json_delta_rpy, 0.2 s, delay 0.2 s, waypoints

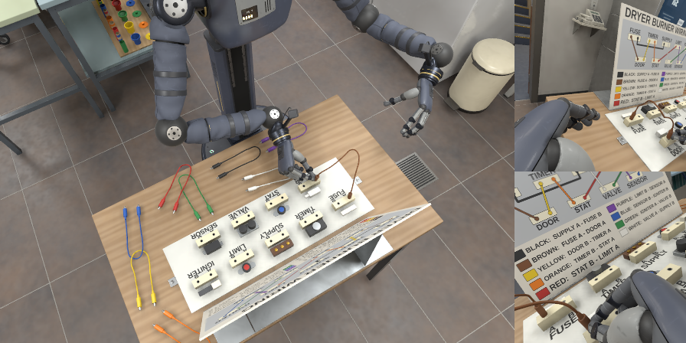R 535 -61 44, 70 49 -51, 61 -79 8, 0, tips 17 44 123, 17 53 125, 6 45 63, -11 43 56, -22 41 51. L 538 235 140, -15 -79 -59, -96 25 -9, 96, tips 15 12 123, 21 -106 124, 4 -106 125, -13 -107 122, -28 -104 102. Camera 941 -441 1131, -42 20 -89, 51 86 -4

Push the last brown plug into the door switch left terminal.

{"right": {"position": {"x": 1.1, "y": 1.8, "z": -6.0}, "rotation": {"roll": 0.1, "pitch": 0.6, "yaw": 0.1}, "thumb": {"thumb_x": -0.8, "thumb_y": 1.9, "thumb_z": -1.0}, "index": {"index_x": 1.2, "index_y": -7.3, "index_z": -2.1}, "middle": {"middle_x": 0.0, "middle_y": -1.0, "middle_z": 3.0}, "ring": {"ring_x": 0.0, "ring_y": -1.0, "ring_z": 3.0}, "little": {"little_x": 1.0, "little_y": -1.0, "little_z": 2.0}}, "left": {"position": {"x": 0.8, "y": 0.6, "z": 0.0}}}
